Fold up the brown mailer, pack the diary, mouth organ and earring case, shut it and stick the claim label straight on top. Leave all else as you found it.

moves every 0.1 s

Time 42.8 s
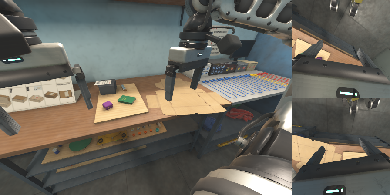C533 R529540317500600500418500443110e597503303 L455537287500600500418500443110e403508245 E465533

hold
E510498
E535493
E568487
E597481
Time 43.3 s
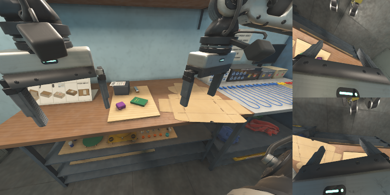C531 R544541311500600500409500458110e609504284 L466538294500600500409500458110e408509262 E475531

E613478
E612478
E592482
E558488
hold
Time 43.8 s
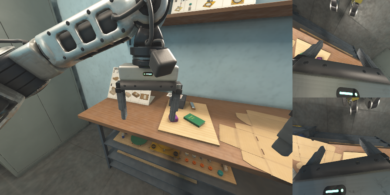C525 R578543280500600500400500505110e623506227 L502540302500600500400500505110e434511300 E503525

hold
hold
hold
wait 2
L482500498e480494494
L464501497e460488487
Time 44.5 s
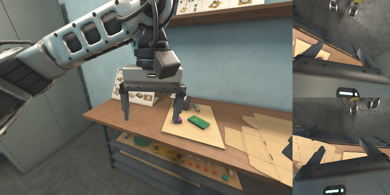C525 R580544277500600500400500509110e623506222 L501540301500600500400500509110e433510302 E505525

L458501496e454488483
L459501496e457489480
L460502496e458491476
L460503496e461498477
L459502497e463507480
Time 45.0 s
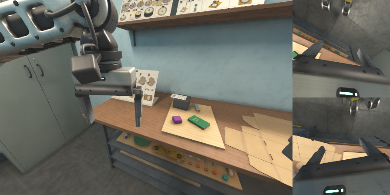C525 R580544277500600500400500509110e623506222 L479541299500600500400500509110e409506290 E505525

L459502498e465512481
L459502497e467514480
L459502496e468515478
L458502496
L459502497
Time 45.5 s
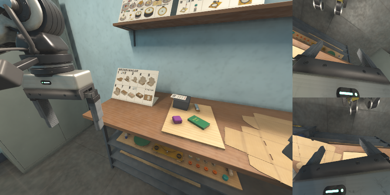C525 R580543277500600500400500509110e623506222 L455542298501600500400501509110e391514278 E505525

L460502497
L459502497
L459502496e479512469
L462502496e482505466
L477501498e490501478
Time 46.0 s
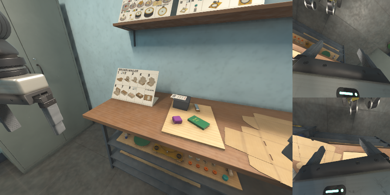C525 R580544277500600500400500509110e623507222 L433544296501600500400501509110e378522262 E505525

hold
hold
hold
E498501
E481502
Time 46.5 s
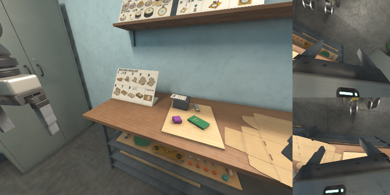C525 R580544277500600500400500509110e623507222 L431544295500600500400500509110e378522260 E505525

L500500500 E452505
E423509
E409510
E416510
E444506
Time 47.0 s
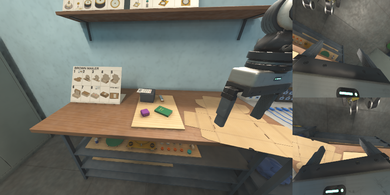C527 R556543303500600500404500472110e617506267 L411543266500600500404500472110e374521214 E484527

hold
hold
hold
hold
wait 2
E498500
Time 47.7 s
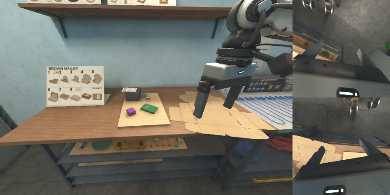C528 R549543308500600500407500463110e612505278 L407543257500600500407500463110e376521201 E478528

E485501
E458502
E425503
E394504
E373504
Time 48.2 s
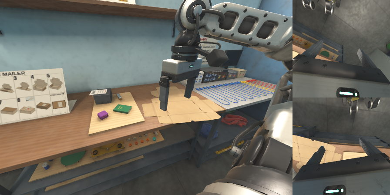C529 R518542320500600500425500434110e588505313 L403543224500600500425500434110e391520161 E458529

E365505
E372504
E393504
E425503
hold
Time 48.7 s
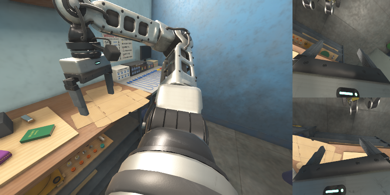C530 R463542314500600500475500403110e524505347 L421542169500600500475500403110e448520111 E424530

hold
hold
hold
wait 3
B500500499
B500500494
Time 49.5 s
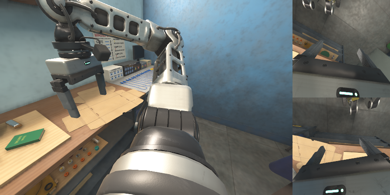C530 R460542312500600500479500402110e519504348 L423542167500600500479500402110e452520109 E422530

B500500487
B500500480
B500500473
B500500467
B500500460
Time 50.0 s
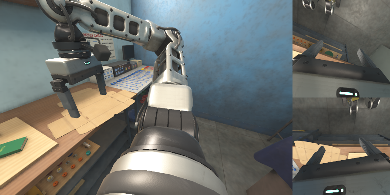C530 R460542312500600500479500402110e518504348 L423542167500600500479500402110e454520108 E422530

R501500500 L500500501 B500500454
B500500448
B500500443
R500500501 B500500438
B500500434
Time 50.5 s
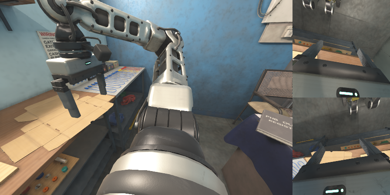C530 R460542312500600500479500402110e517505349 L423542167500600500479500402110e455520108 E422530

B500500430
L499500500 B500500427
B500500424
B500500421
B500500419
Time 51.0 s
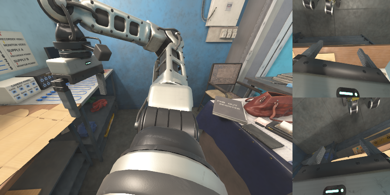C530 R460542312500600500479500402110e516505349 L423542167500600500479500402110e455520107 E422530

R501500500 B500500418
B500500418
B500500419
B500500419
B500500420
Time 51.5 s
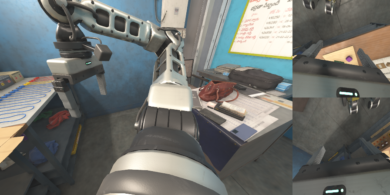C530 R460542312500600500479500402110e520505349 L423542167500600500479500402110e452520109 E422530

B500500422
B500500425
B500500429
B500500432
B500500436
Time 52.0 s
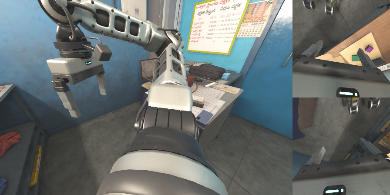C530 R460542312500600500479500402110e517505349 L423542167500600500479500402110e454520108 E422530

B500500441
R499500500 B500500446
B500500452
B500500458
R500500499 L501500500 B500500464
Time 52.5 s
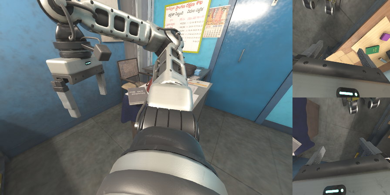C530 R460542312500600500479500402110e518505349 L423542167500600500479500402110e453520108 E422530

B500500470
L500500499 B500500477
B500500484
R499500500 L500500499 B500500491
B501500497
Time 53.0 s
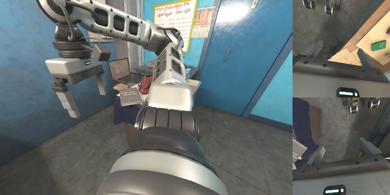C530 R460542312500600500479500402110e520505348 L423542167500600500479500402110e452520109 E422530

B507500500
L500500500 B517500500
B528500500
B537500500
B545500499
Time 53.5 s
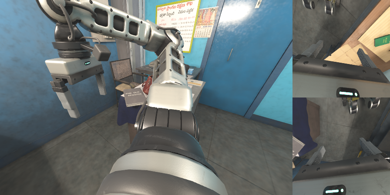C530 R460542312500600500479500402110e522505348 L423542167500600500479500402110e454520108 E422530

B552500499
B558500500
B562500500
B565500500
B566500500
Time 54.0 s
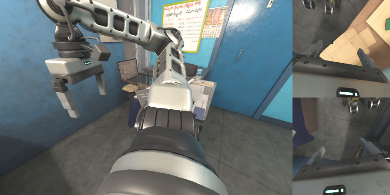C530 R460542312500600500479500402110e523505347 L423542167500600500479500402110e455520108 E422530

B566500500
B564500499
B561500499
B556500500
B549500500
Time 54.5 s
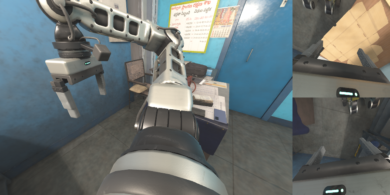C530 R460542312500600500479500402110e523504348 L423542167500600500479500402110e455520108 E422530

B542500500
B534500500
B525500500
B515500500
B505500501
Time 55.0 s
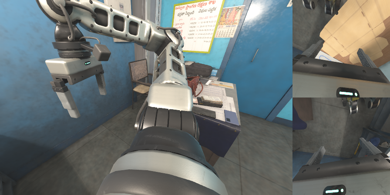C530 R460542312500600500479500402110e520504348 L423542167500600500479500402110e452520109 E422530

B500500506
B499500515
B500500525
R499500499 B500500534
B501500543
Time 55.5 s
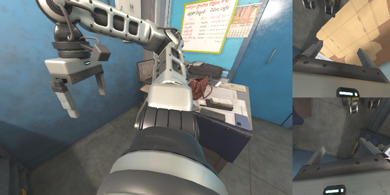C530 R460542312500600500479500402110e522504348 L423542167500600500479500402110e450520110 E422530

L501500499 B501500551
B500500559
B500500565
B500500570
R499500500 B500500574
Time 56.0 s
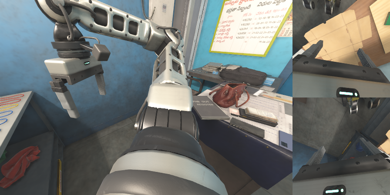C530 R460542312500600500479500402110e520504348 L423542166500600500479500402110e452520109 E422530

B500500577
B500500578
B500500578
B500500577
B500500575
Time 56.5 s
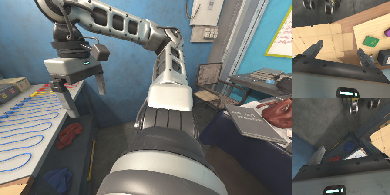C530 R459542312500600500479500402110e523504348 L423542166500600500479500402110e449520111 E422530

B500500571
B500500566
B500500561
B500500554
B500500546
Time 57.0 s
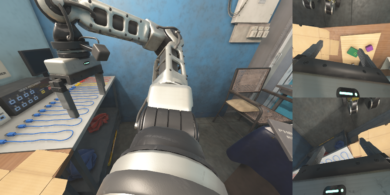C530 R459542312500600500479500402110e522504348 L423542166500600500479500402110e450520110 E422530

B500500537
B500500528
R501500500 B500500519
B500500509
R501500501 L499500501
